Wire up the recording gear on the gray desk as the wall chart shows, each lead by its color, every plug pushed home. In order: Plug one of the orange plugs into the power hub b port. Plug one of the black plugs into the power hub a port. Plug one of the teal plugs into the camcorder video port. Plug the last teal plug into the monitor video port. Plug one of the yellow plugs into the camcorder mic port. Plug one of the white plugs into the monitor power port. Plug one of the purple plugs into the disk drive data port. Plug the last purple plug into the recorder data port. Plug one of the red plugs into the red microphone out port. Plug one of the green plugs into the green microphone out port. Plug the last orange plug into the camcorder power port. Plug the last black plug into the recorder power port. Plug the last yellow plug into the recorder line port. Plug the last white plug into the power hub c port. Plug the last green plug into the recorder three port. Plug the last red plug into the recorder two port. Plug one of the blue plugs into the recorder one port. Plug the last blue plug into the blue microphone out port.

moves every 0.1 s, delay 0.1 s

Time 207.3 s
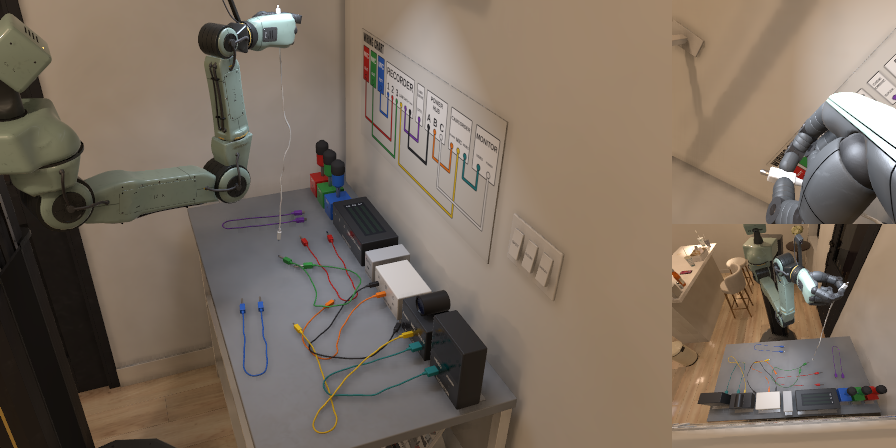C531 R463595659498503600599511502000t522542629i524567632m508554576r486551568e429681597

hold
hold
hold
hold
hold
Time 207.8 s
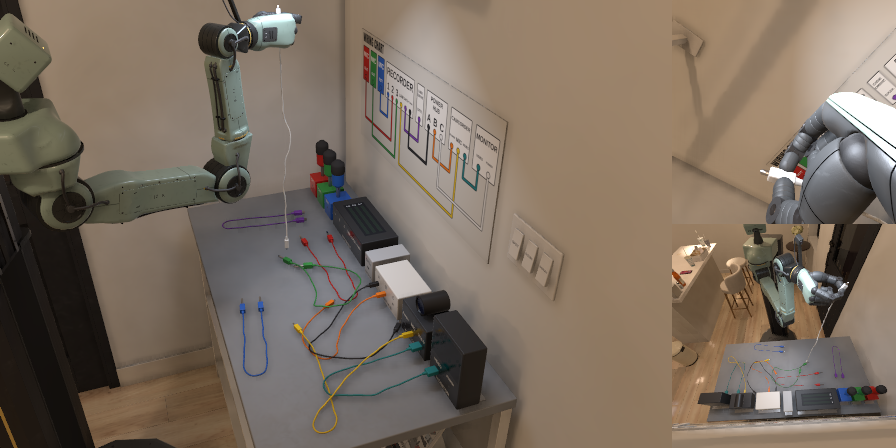C531 R463595659498503600599511502000t522542629i524567632m508554576r486551568e429681597

hold
hold
hold
hold
hold
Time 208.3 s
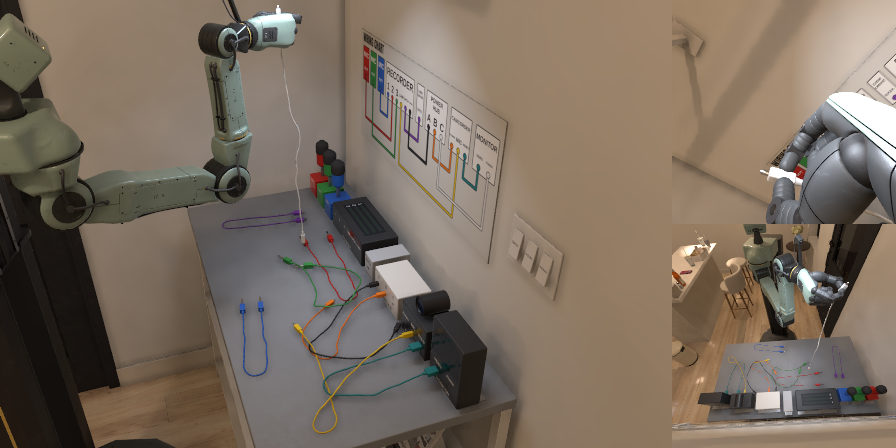C531 R463595659498503600599511502000t522542629i524567632m508554576r486551568e429681597

hold
hold
hold
hold
hold
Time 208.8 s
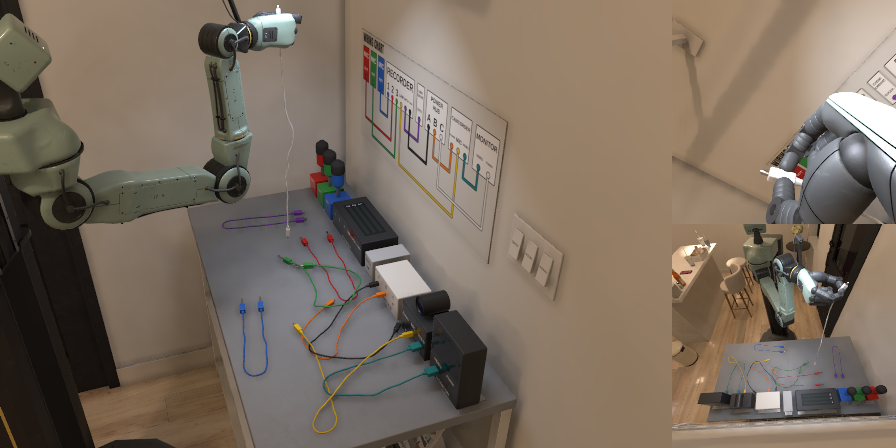C531 R463595659498503600599511502000t522542629i524567632m508554576r486551568e429681597

hold
hold
hold
hold
hold
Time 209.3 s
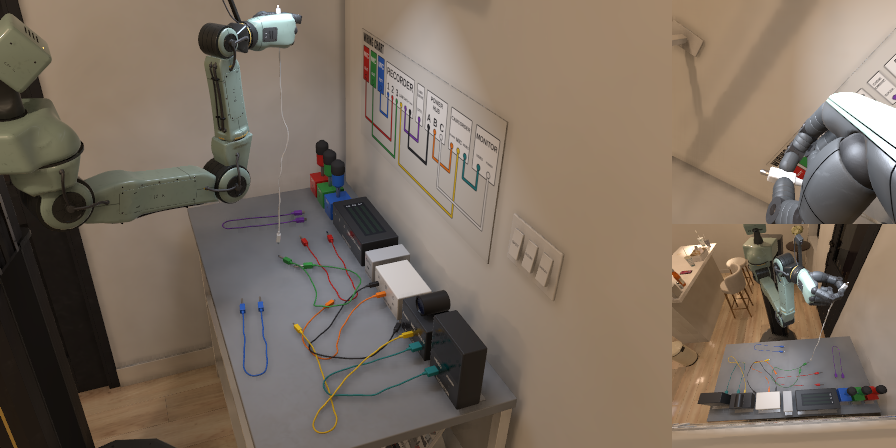C531 R463595659498503600599511502000t522542629i524567632m508554576r486551568e429681597

hold
hold
hold
hold
hold
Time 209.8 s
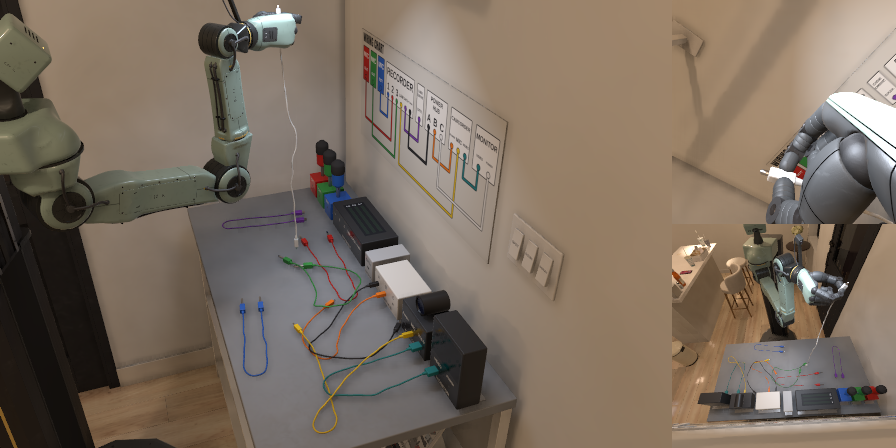C531 R463595659498503600599511502000t522542629i524567632m508554576r486551568e429681597

hold
hold
hold
hold
hold
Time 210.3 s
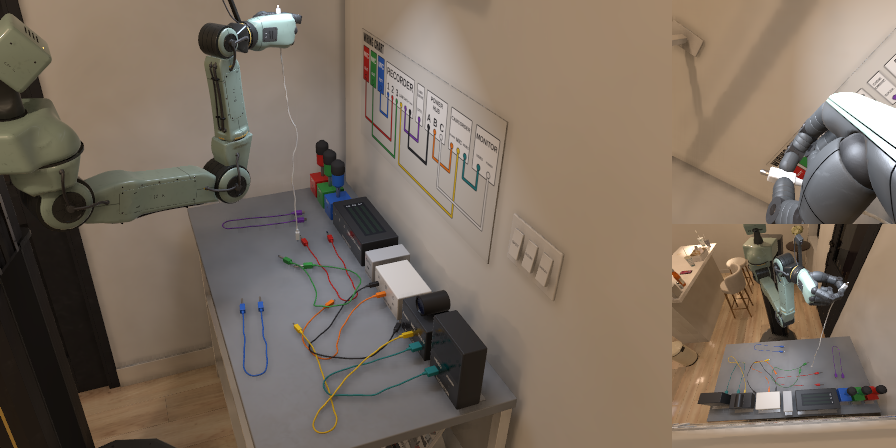C531 R463595659498503600599511502000t522542629i524567632m508554576r486551568e429681597

hold
hold
hold
hold
hold
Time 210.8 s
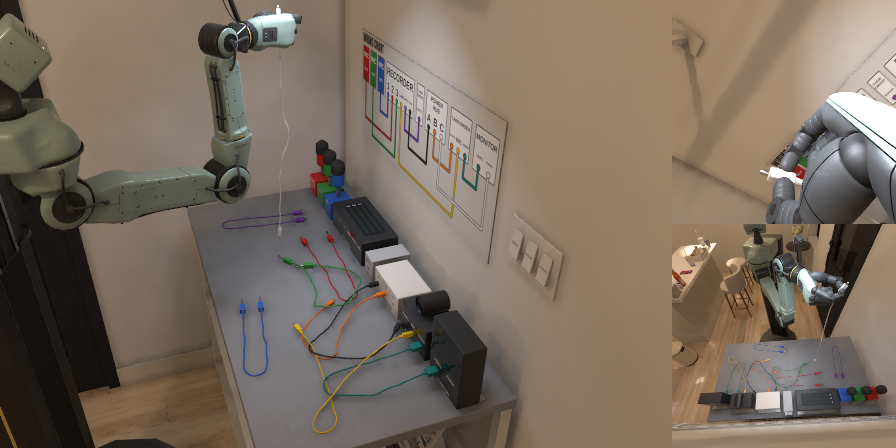C531 R463595659498503600599511502000t522542629i524567632m508554576r486551568e429681597

hold
hold
hold
R500500499
R500500498
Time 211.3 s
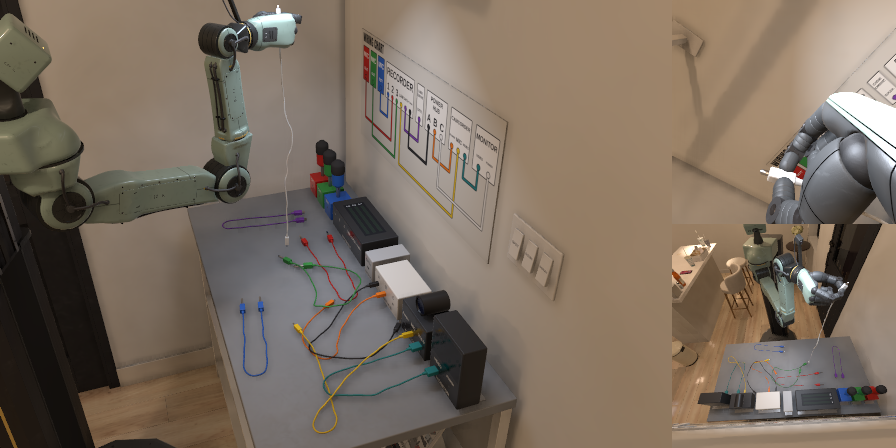C531 R463595659498503600599511502000t522542629i524567632m508554576r486551568e429681597

R500500496
R500500494
R500500491
R500500489
R500500486
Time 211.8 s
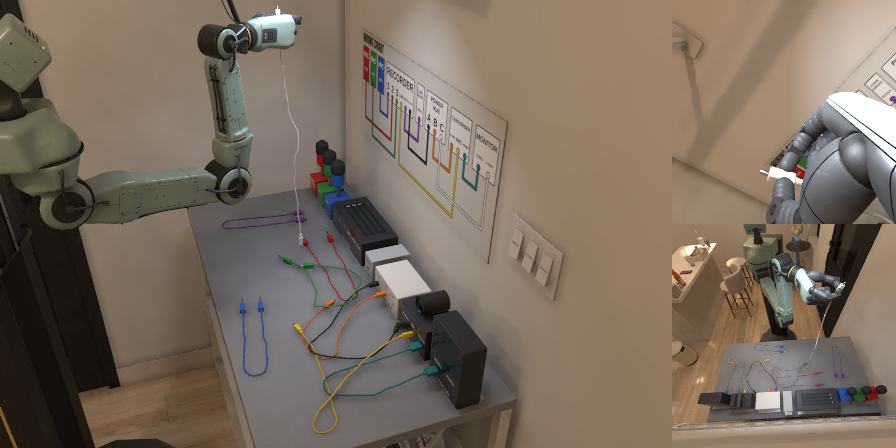C531 R463595657498503600599511502000t522542629i524567632m508554576r486551568e430681596

R500499484
R499500482
R499500479
R499500477
R500500475
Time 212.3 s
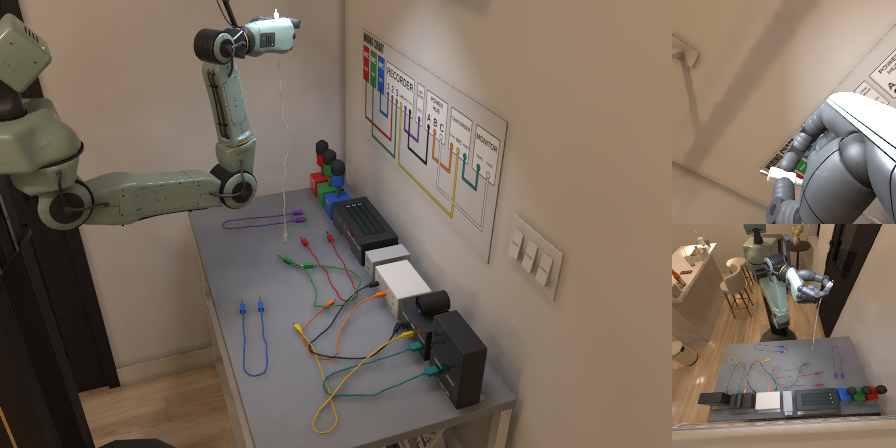C531 R462596647498503600599511502000t522542629i524567632m508554576r486551568e434681590

R500500474
R499501473
R499501471
R500500471
R500500471
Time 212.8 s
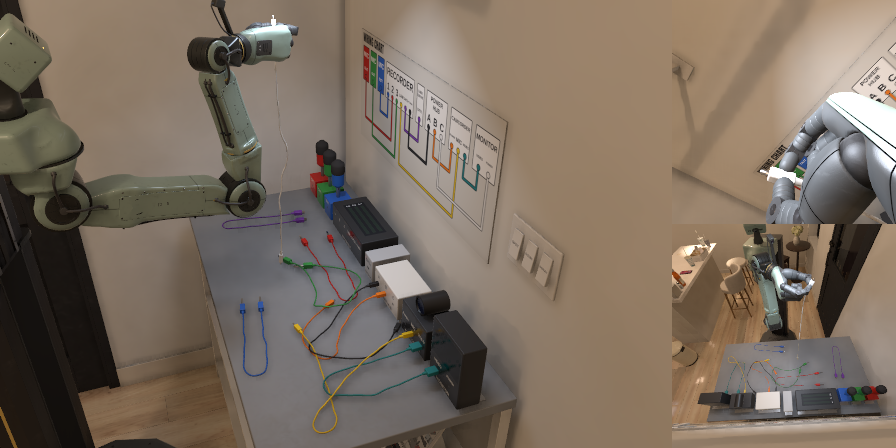C531 R462596632498503600599511501000t522542629i524567632m508554576r486551568e442681579

R500500472
R500500473
R499500474
R499500476
R499500479
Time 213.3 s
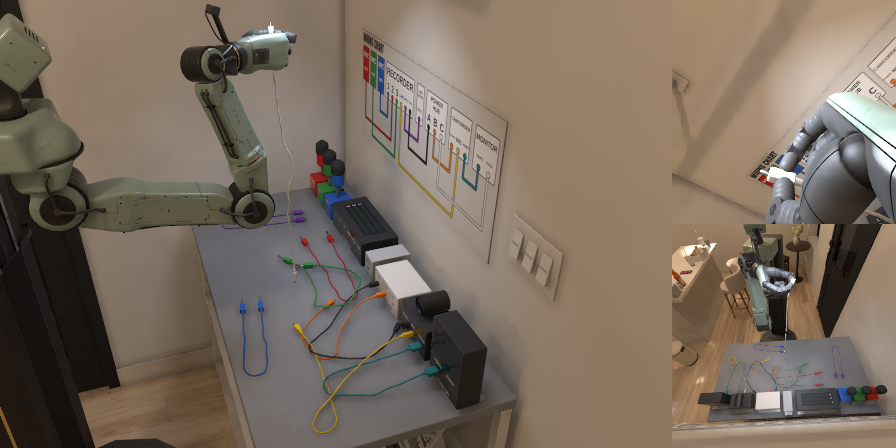C531 R462596617498503600599511501000t522542629i524567632m508554576r486551568e449680565

R500499481
R500499483
R500500486
R500500489
R500500492
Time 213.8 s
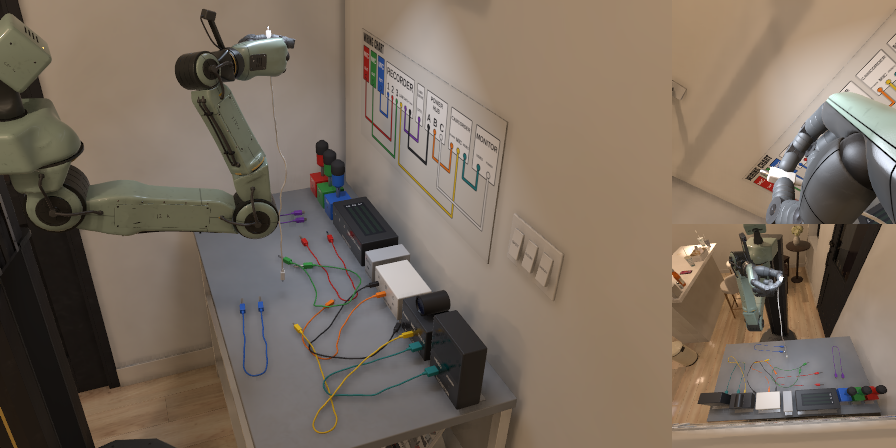C531 R462596607498503600599511502000t522542629i524567632m508554576r486551568e452679553

R499500494
R500500496
R500499498
R500500499
hold
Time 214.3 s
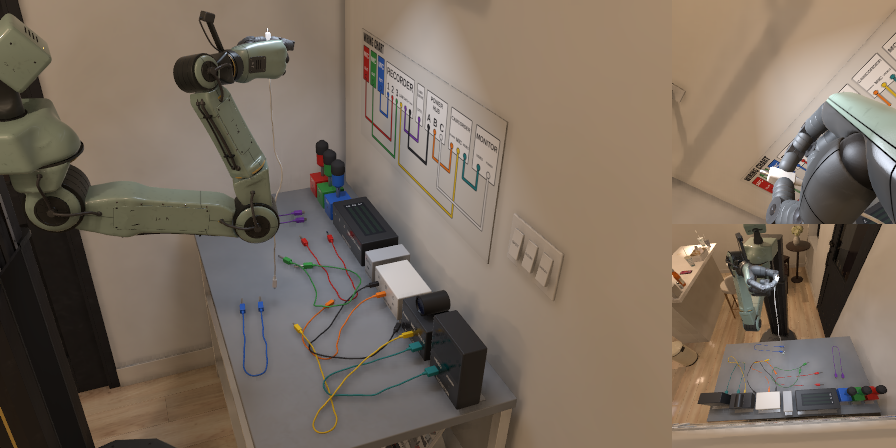C531 R462596604498503600599511502000t522542629i524567632m508554576r486551568e453679550

hold
hold
hold
R499503499
R499508497
